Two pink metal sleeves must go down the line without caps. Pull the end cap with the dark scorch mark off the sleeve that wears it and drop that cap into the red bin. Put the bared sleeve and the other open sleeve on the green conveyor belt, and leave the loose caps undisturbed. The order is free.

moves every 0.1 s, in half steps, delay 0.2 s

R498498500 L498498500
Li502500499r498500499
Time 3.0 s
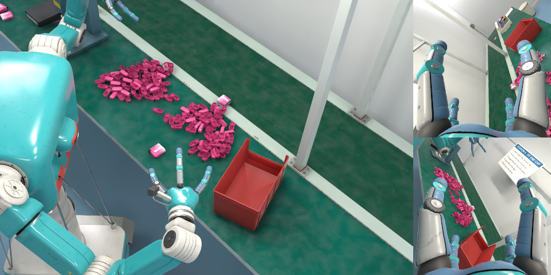C550 R494760436497508600600497504126t500427623i572500623m500572623r428500623e443805384 L452742589583510444444520420126t500573623i573500623m500427623r427500623e386805630

Li508500496r492500496
Li514500492r486500492
Li520500488r480500488
Li515500491r485500491
Li511500492r489500492
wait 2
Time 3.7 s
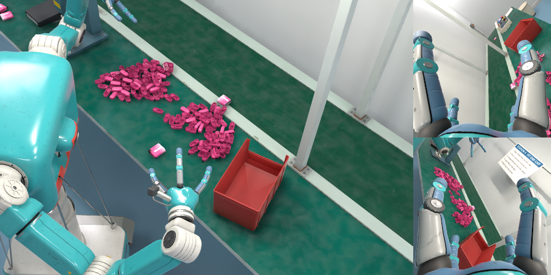C550 R493760436497508600600497503126t500427623i572500623m500572623r428500623e443805384 L452742589583510444444520420126t500573623i591500613m500427623r409500613e386805630

L502498500t500499500m500501500
L516512497506500506500t500491500m500509500
L532530494511500515500t500488500m500512500
L545544493515500521500t500489500m500511500
L553552492516500525500t500492500m500511500
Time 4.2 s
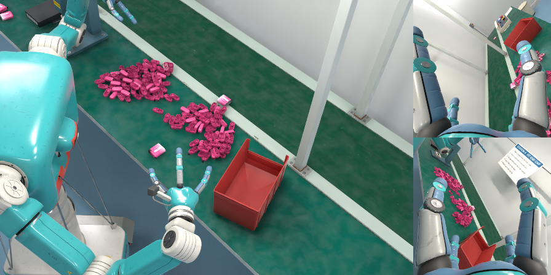C550 R493760437497508600600497503126t500427623i572500623m500572623r428500623e443805384 L454744589582512444443520420126t500570623i596500609m500430623r404500609e386804630

L559558490518500527500t500494500m500511500
L563562488520500527500t500495500m500511500
R496496502 L498500502500500500500t500495500m500511500
Lt500494500m500511500
Lt500493500m500511500
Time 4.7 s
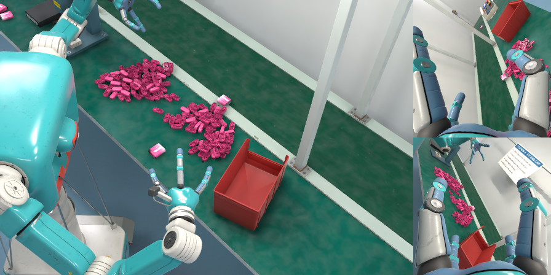C550 R494760436497507600600497503126t500427623i572500623m500572623r428500623e443805384 L463753587579529446440519422094t500556624i596500609m500448623r404500609e386799632

Lt500492500m500512500
L496496502t500492500m500512500
Lt500492500m500505500
Lt500491500m500506500
Lt500488500
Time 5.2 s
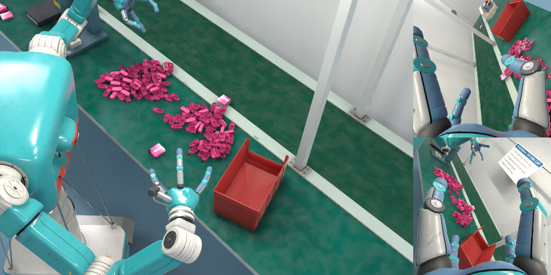C550 R494760436497507600600497503126t500427623i572500623m500572623r428500623e443805384 L464754587579530446440519422068t500545624i596500609m500464624r404500609e386799632

Lt500496499m500507498
Lt500487496i498500501m500521493r502500501
Lt500497499i500500499m500504499r500500499 E505499
Lt500487497i498500501m500514495r502500501 E526496
Lt500480492i496500503m500520489r504500503 E557492
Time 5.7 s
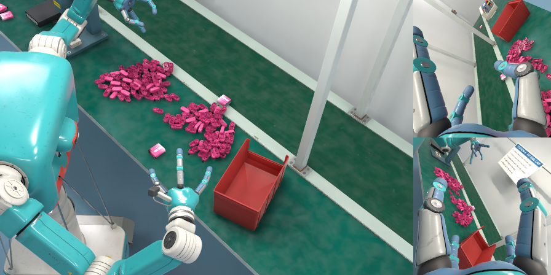C550 R494760436497507600600497503126t500427623i572500623m500572623r428500623e443805384 L464754587579530446440519422045t500533623i595500609m500474622r405500609e386799632

Lt500475488i496500503m500527483r504500503 E591487
Lt500483492i495500504m500519488r505500504 E614484
Lt500494498i495500504m500507497r505500504 E624483
Lt500498500i495500504m500502500r505500504 E615484
Li494500504r506500504 E591487
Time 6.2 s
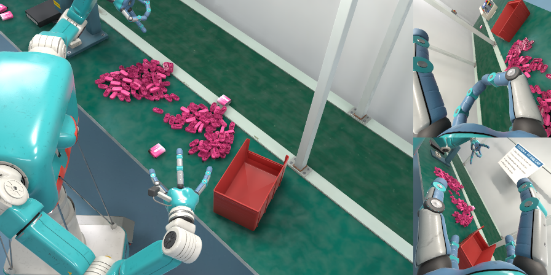C550 R494760436497507600600497503126t500427623i572500623m500572623r428500623e443805384 L464754587579530446440519422000t500508613i591500612m500499610r409500612e386799632

Li494500504r506500504 E556492
Li494500503r506500503
Li494500503r506500503
Li494500503r506500503
hold
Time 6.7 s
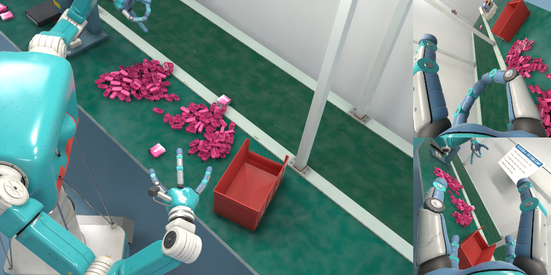C550 R494760436497507600600497503126t500427623i572500623m500572623r428500623e443805384 L464754587579530446440519422000t500509615i583500618m500499611r417500618e386799632

Li497500502r503500502
Li497500502r503500502
hold
Lt500514507i516500490m500475512r484500491
Lt500520507i515500491m500471512r485500491
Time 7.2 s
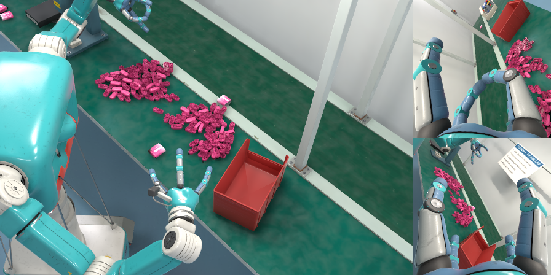C550 R494760436497507600600497503126t500427623i572500623m500572623r428500623e443805384 L464754587579530446440519422000t500509615i577500621m500499611r423500621e386799632

Li514500491r487500492
Li510500493
Lm500494501r496500497
hold
Lt500502501r497500497
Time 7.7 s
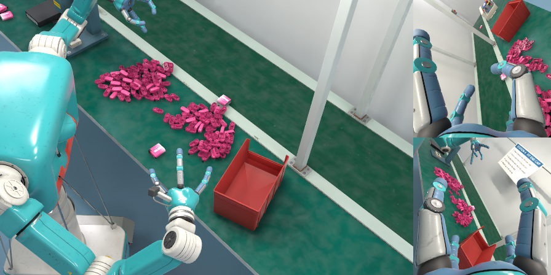C550 R494760436497507600600497503126t500427623i572500623m500572623r428500623e443805384 L464754587579530446440519422042t500528622i592500612m500472623r410500614e386799632

R496494501500500506500 Lr497500497
R496494501498502525500 Lr497500497
R498496501497504549500 Lr494500495
R497496500498506575500
R496496501498506593500
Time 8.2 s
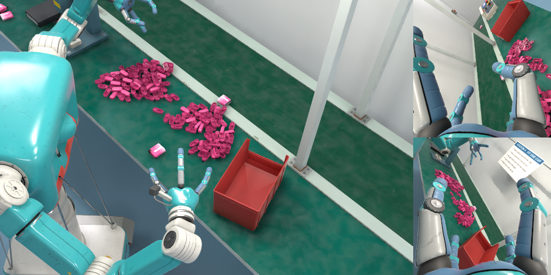C550 R494760436497508600600506503126t500427623i572500623m500572623r428500623e442805383 L464754587579530446440519422047t500530623i596500609m500470623r409500613e386799632

R496494501496506600500 Lr498500498
R498496501496508600500
R498496501496508603500
R497496500496508600500
R497494500496506588500 Lr498500498
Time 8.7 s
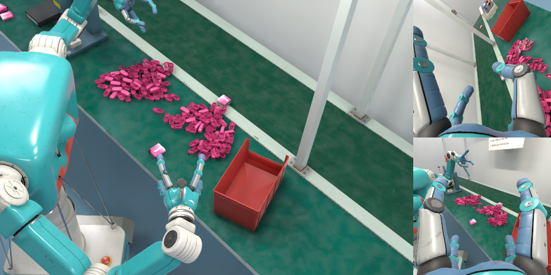C550 R494760436497508600561579496126t500427623i572500623m500572623r428500623e440802377 L464754587579530446440519422047t500530624i596500609m500470623r404500609e386799632

R496496501497504571500
R496494501500504552500
R497496503499504535500
R497496503499502517500
hold
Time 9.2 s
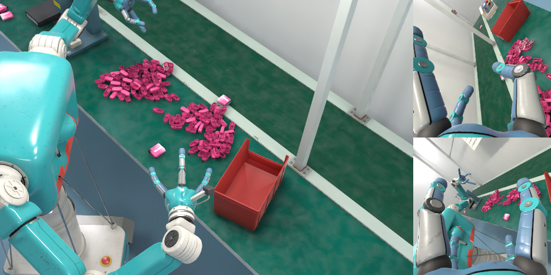C550 R494760436496508600490599492126t500427623i572500623m500572623r428500623e438798371 L464754587579530446440519422047t500530624i596500609m500470623r405500610e386799632

R497496500500500500500
hold
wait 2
R496492501
R494490502
hold
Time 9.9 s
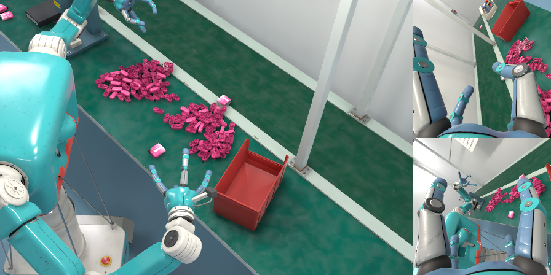C550 R494760436497508600482598492126t500427623i572500623m500572623r428500623e437797370 L464754587579530446440519422047t500530624i596500609m500470623r405500610e386799632

hold
L520506499
L544516494
L570524490
L586530487
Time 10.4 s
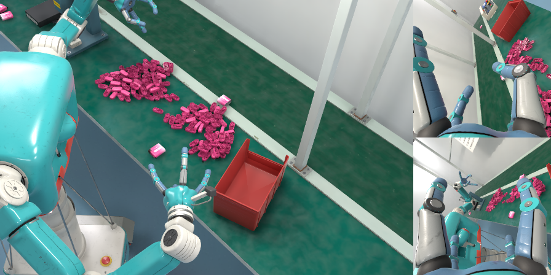C550 R493760437497508600483598492126t500427623i572500623m500572623r428500623e437797370 L465755587579529446440519422047t500530624i596500609m500470623r405500610e387799632

L593534486
L595538485501500502500
L593544486505500509500
L589552487509500513500
L581558487514500520500
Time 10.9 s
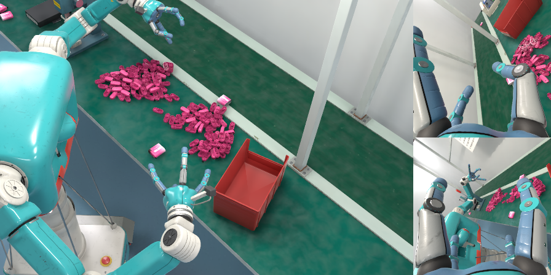C550 R493760437497508600483598492126t500427623i572500623m500572623r428500623e437797370 L489764583579530446440518422047t500530624i596500609m500470623r405500610e397797632

L571560487519500526500
L560558491520498530500
L549556493522498532500
L540554492522500532500
L535552491520500530500
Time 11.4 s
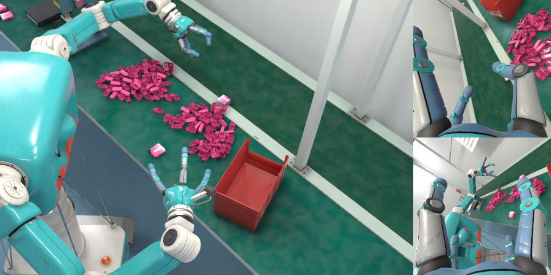C550 R493760437497508600483598492126t500427623i572500623m500572623r428500623e437797370 L510782580570553452436516425047t500530624i596500609m500470623r405500610e414787631

L530550493520500530500
L527548495522500529500
L526548494523500530500
L523546493522500532500
L523546493520500530500
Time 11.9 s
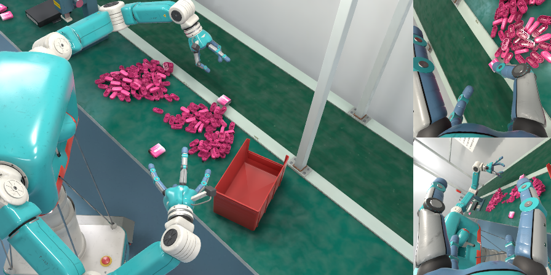C550 R493760437497508600483598492126t500427623i572500623m500572623r428500623e437797370 L520798578550580466432512428047t500530624i596500609m500470623r405500610e431782623

L525548492520500530500
L526550494522500532500
L526550494522500529500
L523546493520500527500
L520542493519500526500
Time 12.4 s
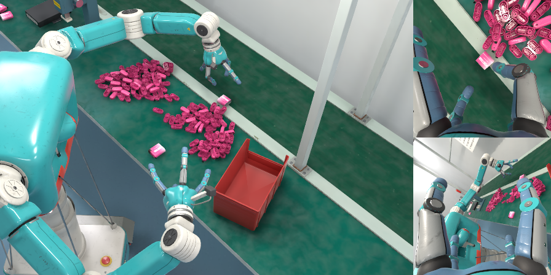C550 R493760437497508600483598492126t500427623i572500623m500572623r428500623e437797370 L527813577523596484429505430047t500530624i596500609m500470623r405500610e448780609

L516534494515500521500
L510524497510500515500
L504510499506500508500
L500500500
hold
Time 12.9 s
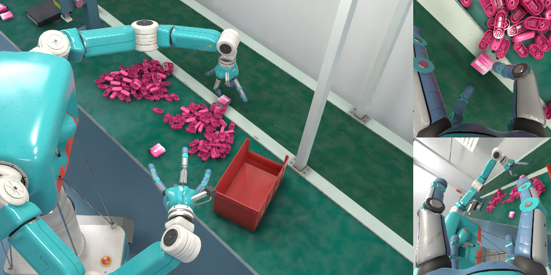C550 R493760437497508600482598492126t500427623i572500623m500572623r428500623e437797370 L532824576501600499428500430047t500530624i596500609m500470623r405500610e460778591

hold
hold
hold
L497496500
L497494500
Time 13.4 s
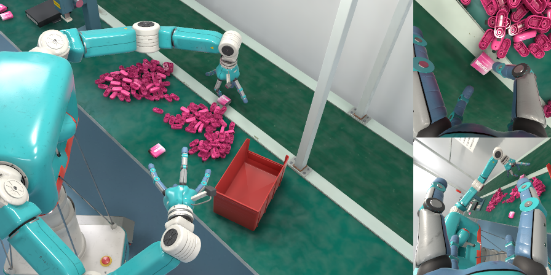C550 R493760437497508600483598492126t500427623i572500623m500572623r428500623e437797370 L532824576500600500428500430047t500530624i596500609m500470623r405500610e461777590

hold
hold
hold
L497516500500498500500
L497536497500496500500
